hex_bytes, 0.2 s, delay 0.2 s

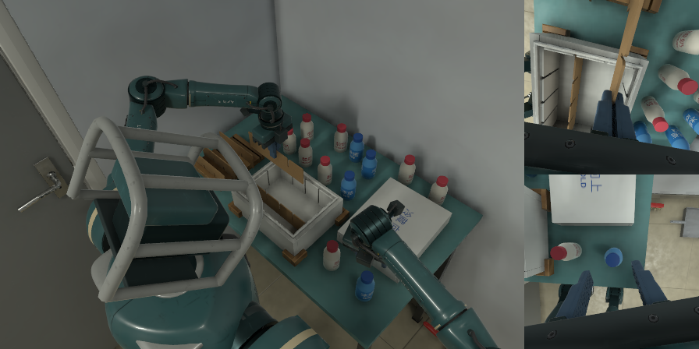R 169 890 487, 14 97 22, 85 0 -52, 52. L -48 920 858, 0 100 1, 73 -1 68, 2. Base. Camera 1883, -7 76 64, 100 9 0

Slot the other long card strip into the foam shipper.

80080080080080080085E6D87BD874800800800FFD800800800
